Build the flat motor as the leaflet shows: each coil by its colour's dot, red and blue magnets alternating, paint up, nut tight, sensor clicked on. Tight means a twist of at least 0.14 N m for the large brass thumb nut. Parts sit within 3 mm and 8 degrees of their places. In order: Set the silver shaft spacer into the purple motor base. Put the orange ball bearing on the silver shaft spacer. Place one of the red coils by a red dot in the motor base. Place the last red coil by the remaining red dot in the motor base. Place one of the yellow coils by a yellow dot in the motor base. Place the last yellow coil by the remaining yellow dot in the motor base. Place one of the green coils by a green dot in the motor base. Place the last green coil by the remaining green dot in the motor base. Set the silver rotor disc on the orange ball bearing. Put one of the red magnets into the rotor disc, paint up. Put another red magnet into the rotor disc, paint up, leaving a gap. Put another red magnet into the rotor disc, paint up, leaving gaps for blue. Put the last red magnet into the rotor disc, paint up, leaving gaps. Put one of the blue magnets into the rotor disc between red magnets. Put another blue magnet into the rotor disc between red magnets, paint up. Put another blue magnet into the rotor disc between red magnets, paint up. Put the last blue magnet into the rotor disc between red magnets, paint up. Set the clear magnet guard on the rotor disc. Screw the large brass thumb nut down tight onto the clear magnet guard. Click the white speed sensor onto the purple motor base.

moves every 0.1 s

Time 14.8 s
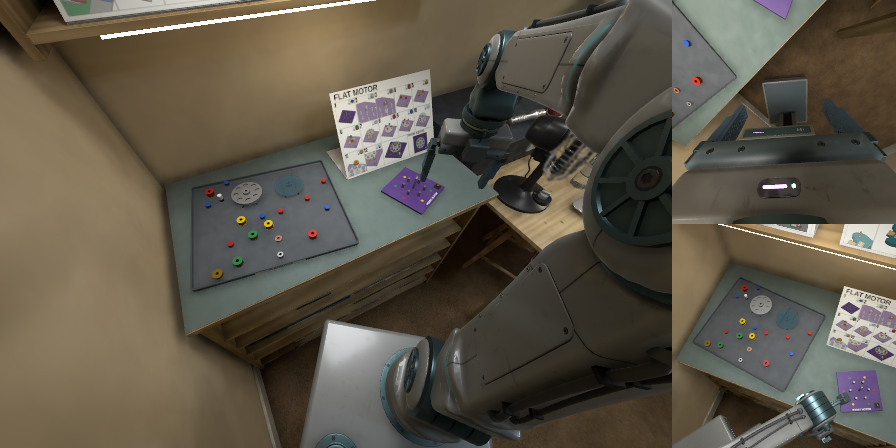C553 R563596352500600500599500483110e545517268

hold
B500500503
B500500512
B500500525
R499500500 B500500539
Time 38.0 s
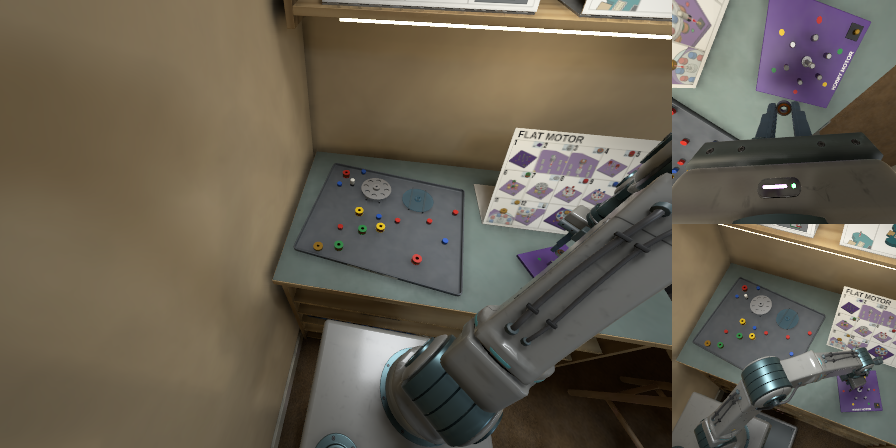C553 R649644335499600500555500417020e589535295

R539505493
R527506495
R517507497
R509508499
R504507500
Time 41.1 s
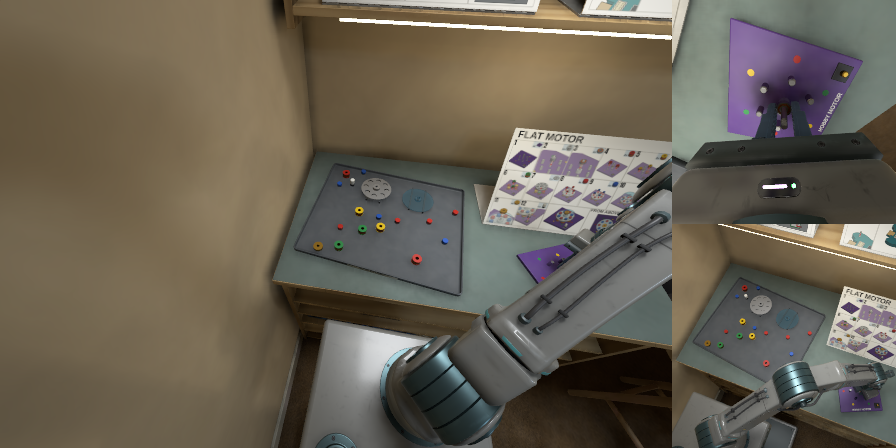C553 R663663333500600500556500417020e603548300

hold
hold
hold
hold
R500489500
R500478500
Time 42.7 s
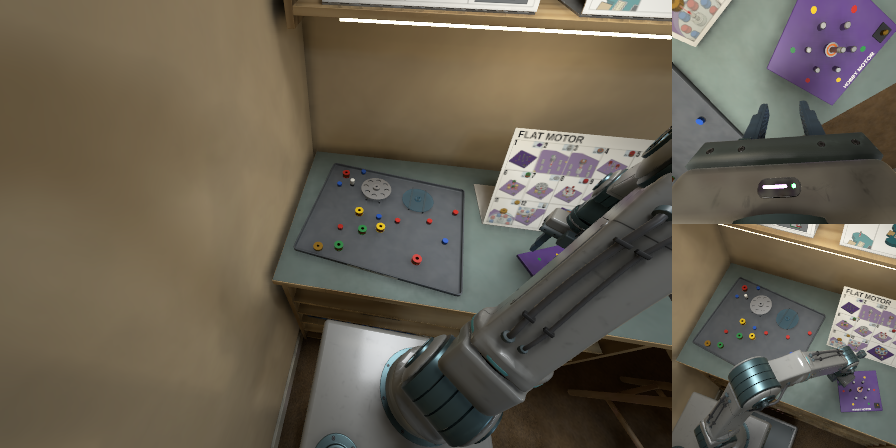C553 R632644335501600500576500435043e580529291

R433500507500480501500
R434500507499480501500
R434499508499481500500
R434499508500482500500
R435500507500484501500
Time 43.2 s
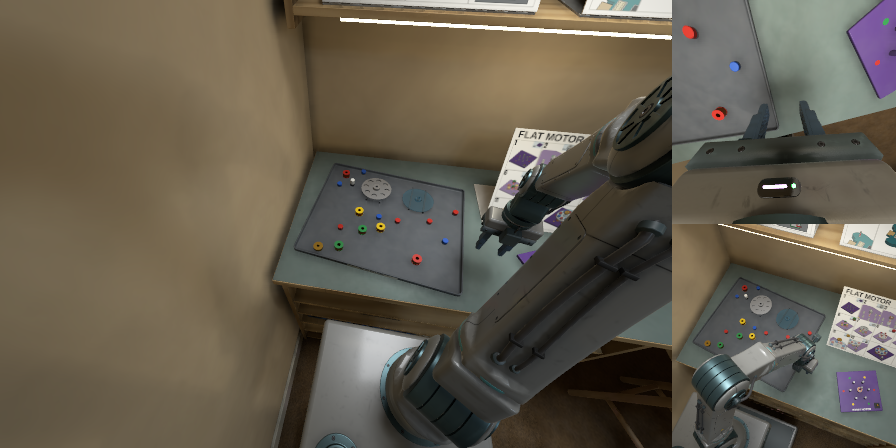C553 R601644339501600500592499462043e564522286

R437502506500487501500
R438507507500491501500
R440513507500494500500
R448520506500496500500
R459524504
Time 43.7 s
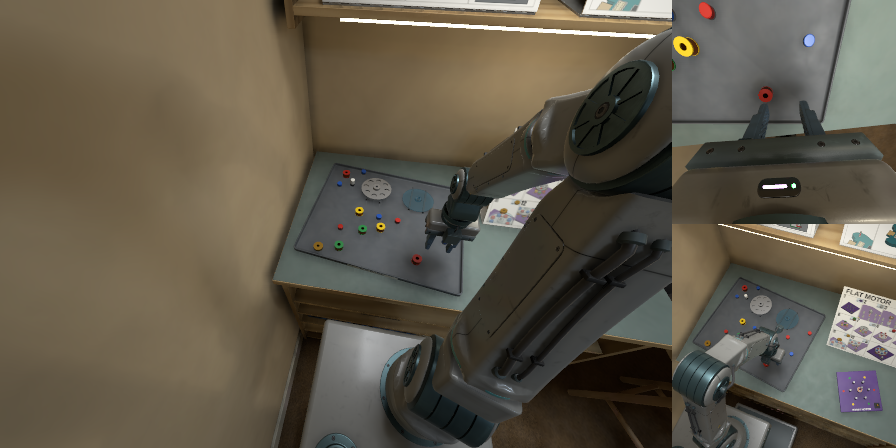C553 R567649342501600500598499480043e556521288

R473525502500500501500
R486524500
R495518501
R499512501
R500507500
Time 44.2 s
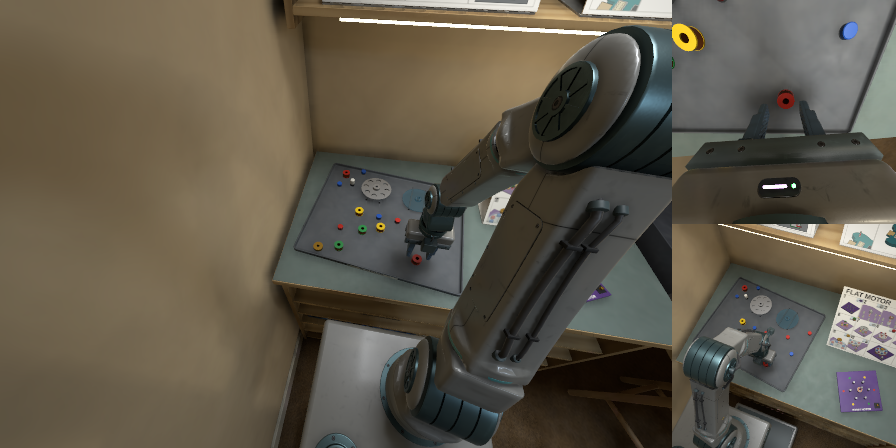C553 R559659343500600500598500480043e556525297

R500505499
hold
hold
hold
R502504500
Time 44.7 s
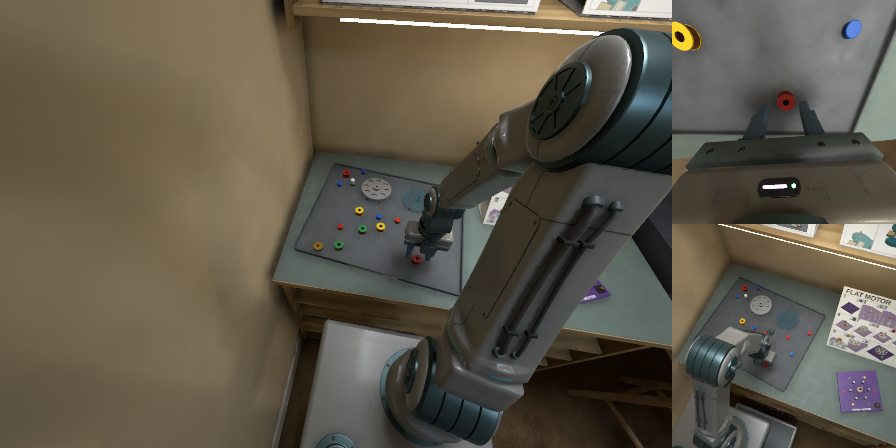C553 R559661343500600500598500480043e556525299

R503509501
R503513501
R502513501
R501510501
R500506501
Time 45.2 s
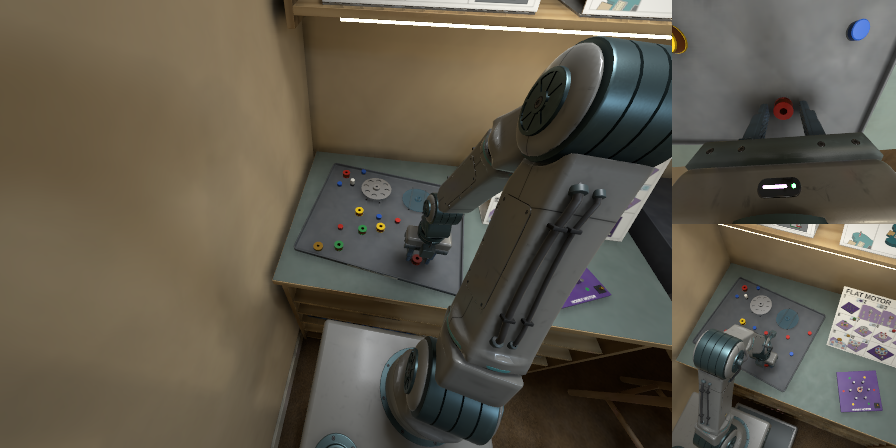C553 R560666343500600500598500480043e558528304

hold
hold
hold
R500500500500500500478
hold
hold
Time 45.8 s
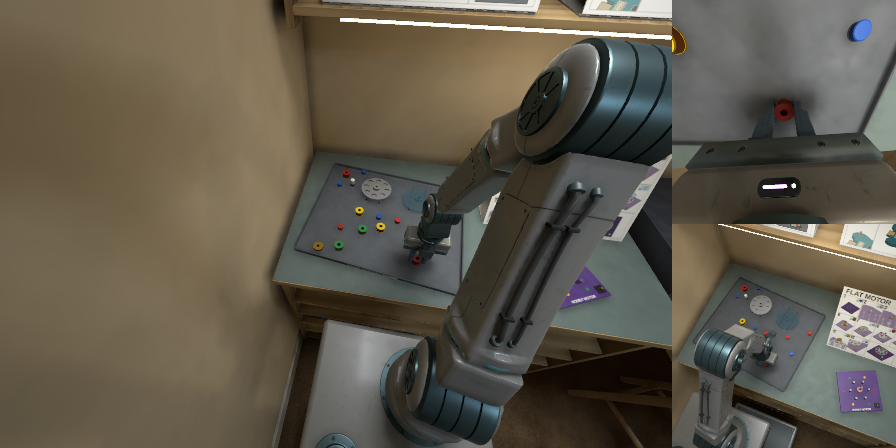C553 R560667343500600500598500480027e558529305

hold
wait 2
R500492499
R500483500
R502474500
R505471500
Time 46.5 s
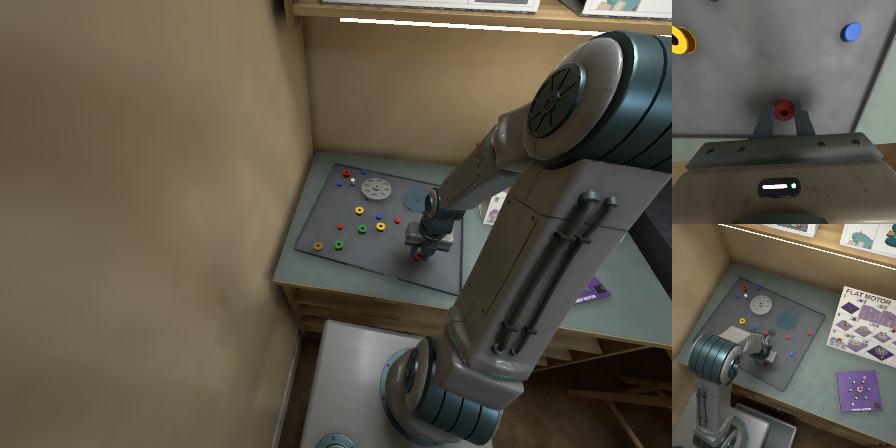C553 R561661343500600500598500480027e557526299

R510474500
R513480500
R510489500
hold
hold
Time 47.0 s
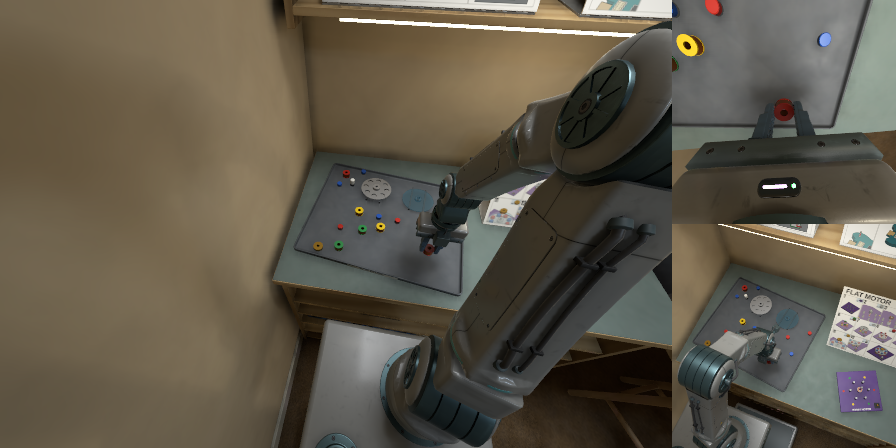C553 R565652343500600500598500480027e556522291

hold
R510498499500501500500
R523495498500503500500
R541492498500507500500e515500493
R553489497500511500500
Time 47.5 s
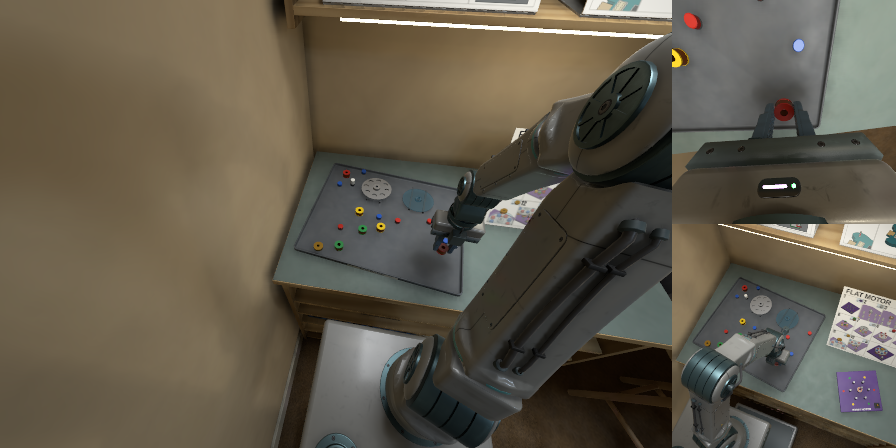C553 R574650343500600500597500476027e559522290

R561488495500514500500
R564488493500516500500
R566489493500518499500
R567491493500519499500
R566493494500519500500
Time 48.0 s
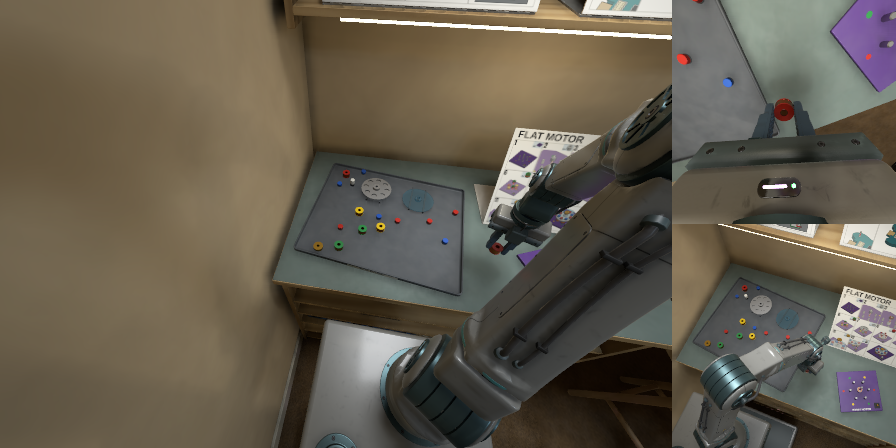C553 R610644339500600500584500446027e569524289

R565496494500519500500
R566499494500518500500
R566501495500516499500
R567500495500513499500
R566499496500510499500
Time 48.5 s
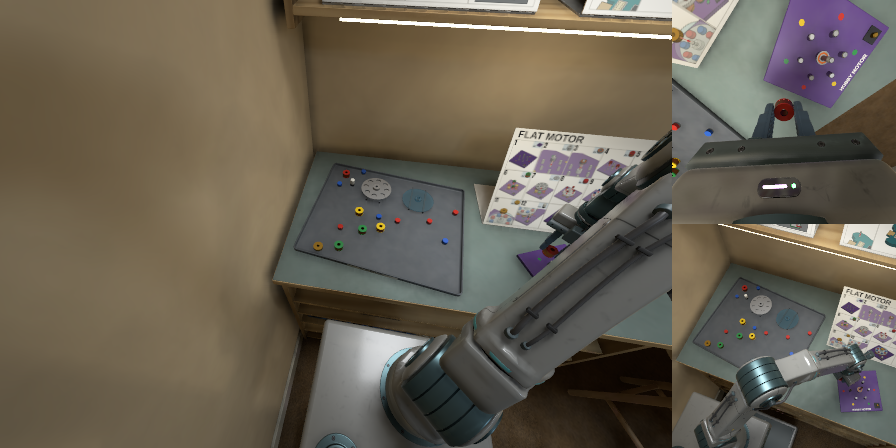C553 R644643337500600500565500424027e585533293

R565500495500506499500
R561503496
R552507496
R540512497
R524518499
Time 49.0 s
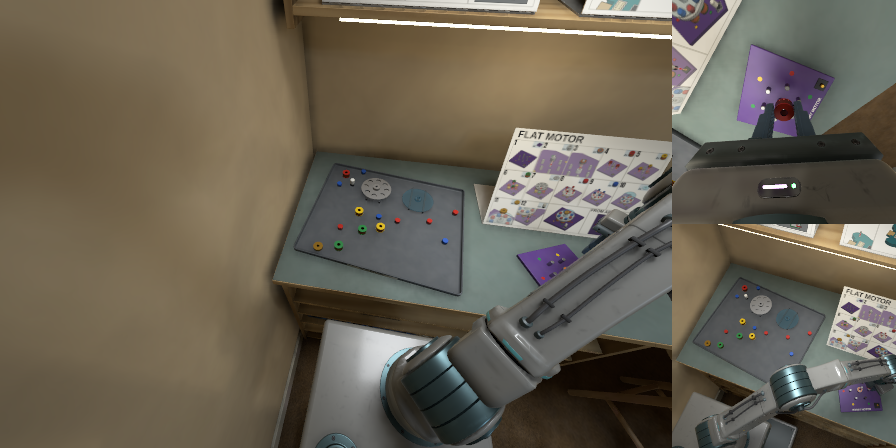C553 R671647335500600500563500422027e602546297

R510523501
R502522501
R499518500
R499513500
R500509500
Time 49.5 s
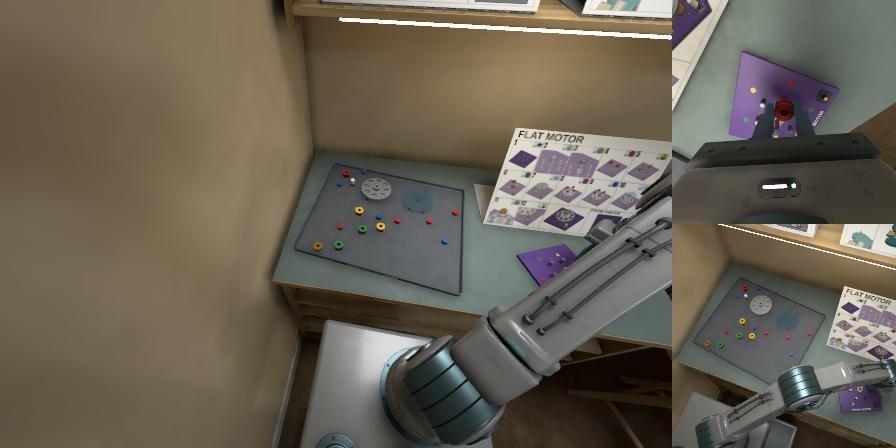C553 R672657335501600500563499422027e606551299

R500505500
R500503500
R499502500
R499502500
hold
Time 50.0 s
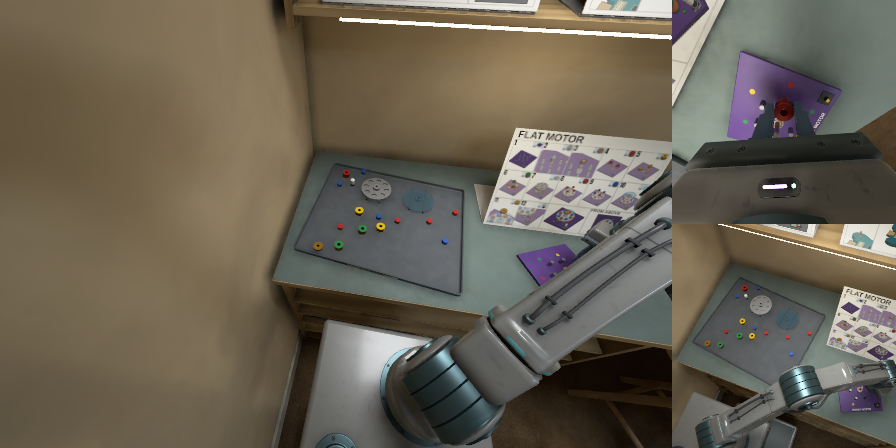C553 R672658335501600500563499422027e607552299

hold
hold
R501502500
R501504499
R501506499
R500508499
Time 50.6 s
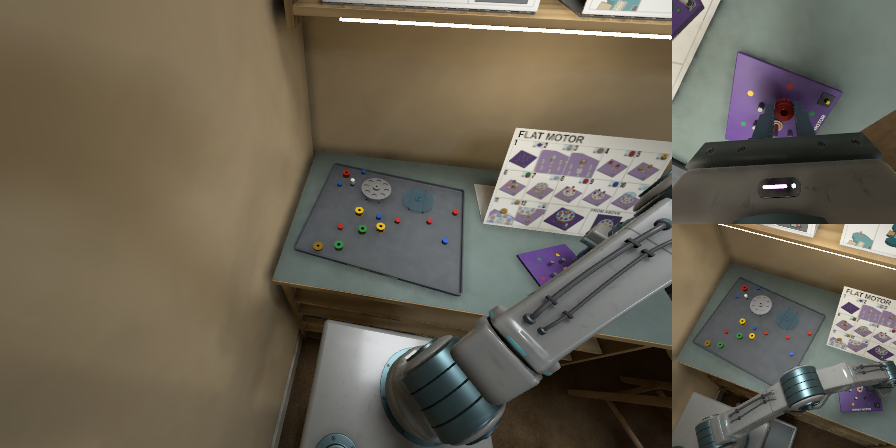C553 R672660335501600500563499422027e608553299

R500510500
R500511500
R500509500
R500507500
R500504500
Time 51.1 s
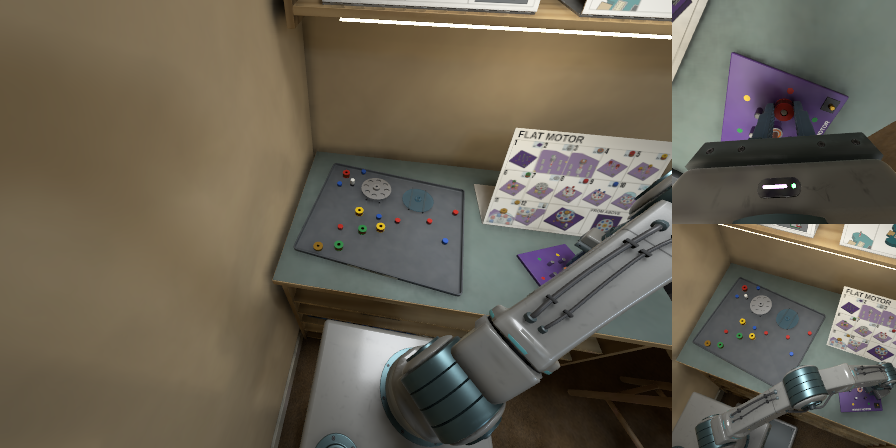C553 R673665335501600500563499422027e609555300

hold
hold
R500500500500500500515
R500500500500500500510
hold
hold
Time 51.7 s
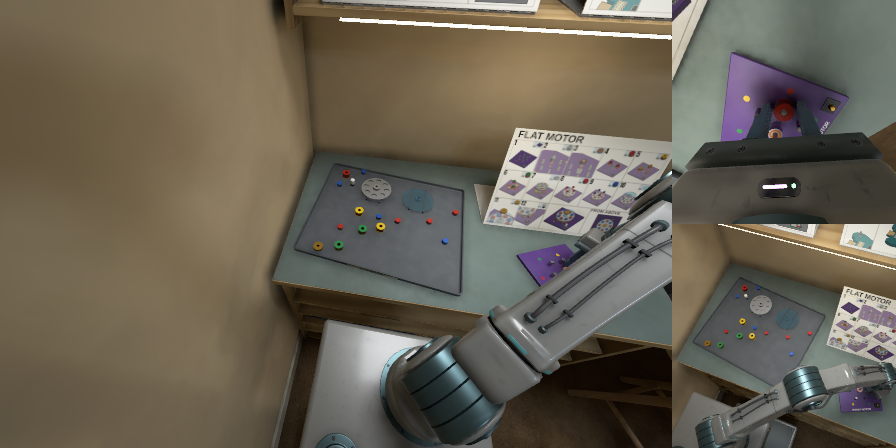C553 R673665335501600500563500422037e609555300

hold
hold
R499490500
R499478500
R499465500
R499459500500500500507
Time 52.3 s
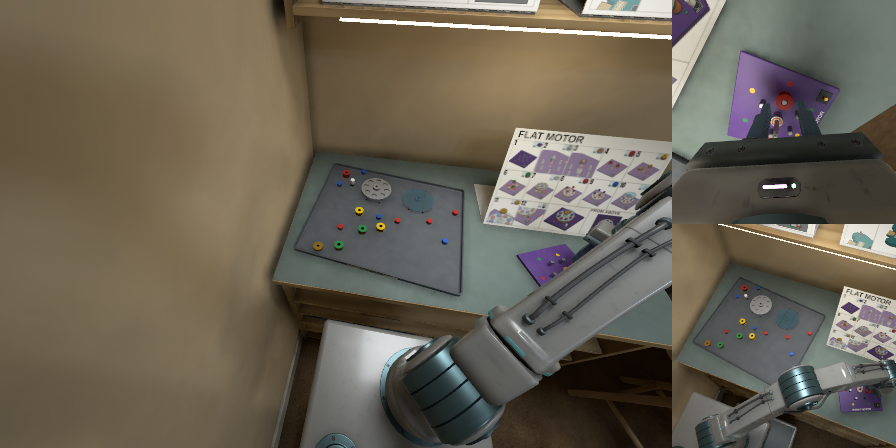C553 R672657335501600500563500422037e607551299

R498463501500499500500
R494472503500497501500
R479483513500495501500e488487497
R462490524500493500500
R449496532500492500500
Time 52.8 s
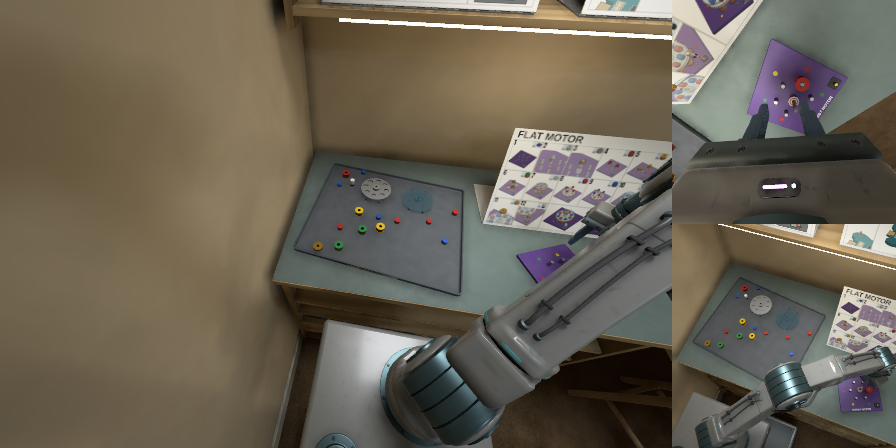C553 R661644342501600500569500427044e599543297

R444499535500492500500
R443501536500491500500
R442501535500489500500
R442500535500487500500
R443499536500486500500
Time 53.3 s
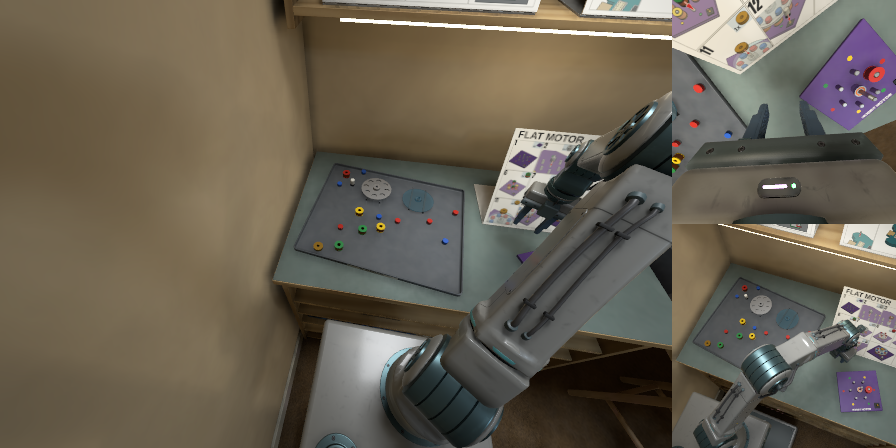C553 R632644360501600500581500442044e585537303

R443499537500486501500
R443499537500485501500
R444499537500484500500
R444500536500484500500
R444500536500485500500
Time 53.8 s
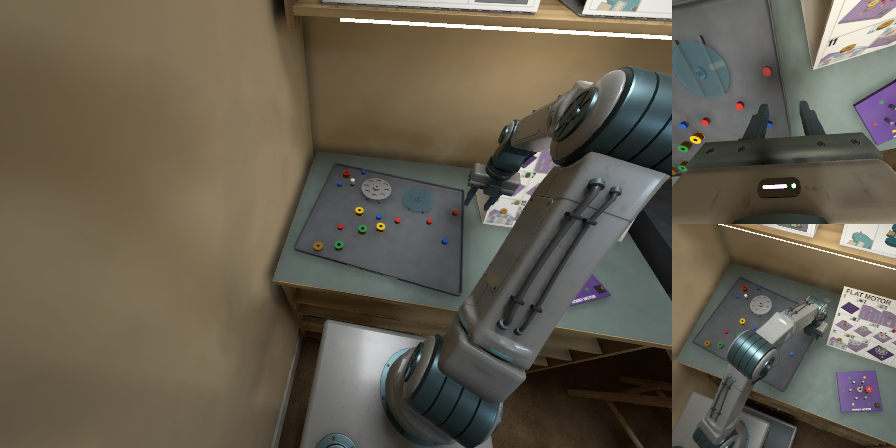C553 R605644377501600500593500464044e575536310

R445501535500485500500
R443501535500484500500
R442501535500484500500
R441500536500485501500
R442500536500486501500
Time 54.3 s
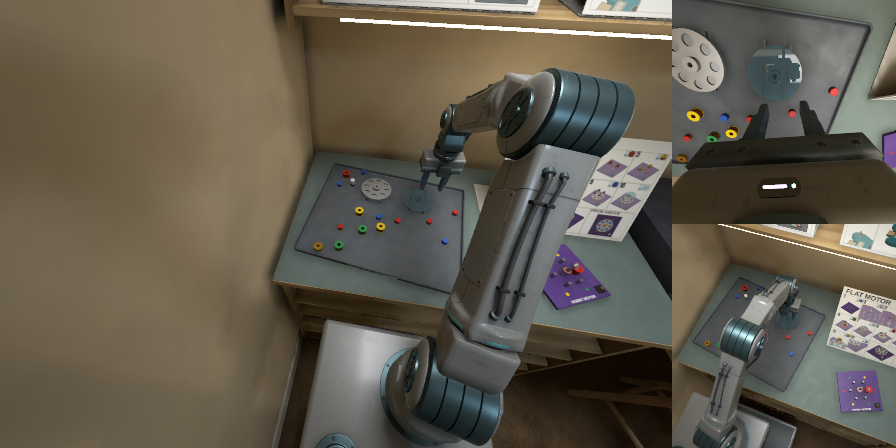C553 R575644395500600500600500491044e565540320

R443500535500486500500
R443500535500487500500
R443499535501488500500
R444500536501489500500
R444501536500491500500
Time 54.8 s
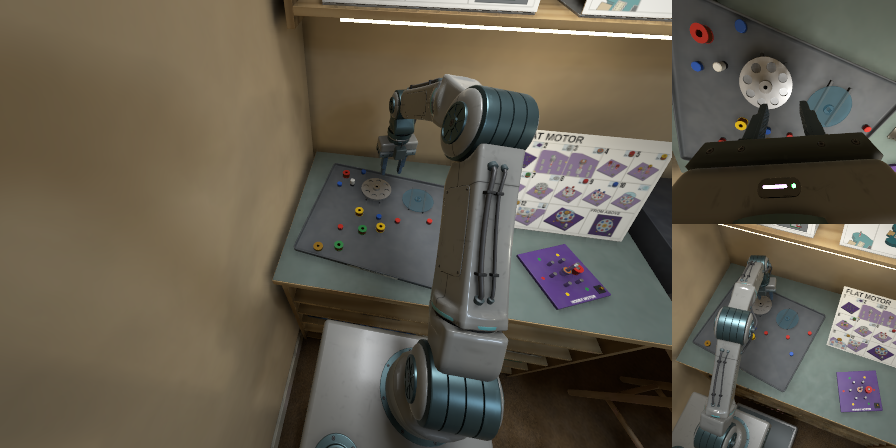C553 R543644415500600500599500515044e553550333

R444502535500492500500
R445506535500494500500
R447510534501495500500
R452517531
R459522526
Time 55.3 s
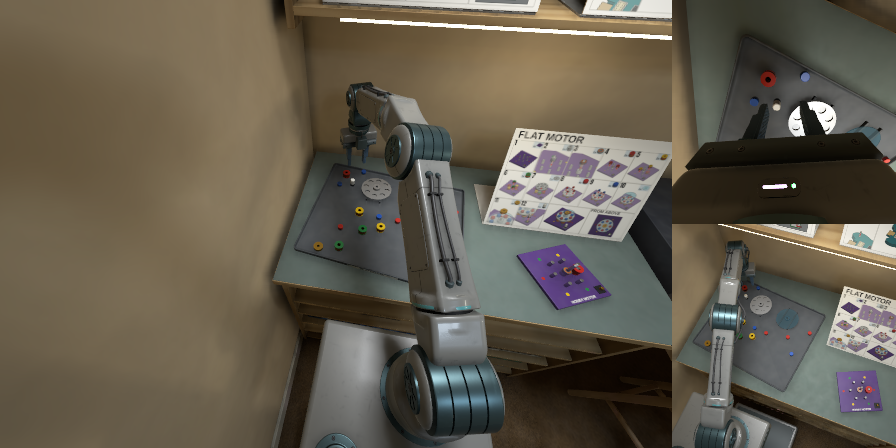C553 R516649432501600500597499524044e537572346

R471524518
R483523511
R493518505
R498513501
R500508500
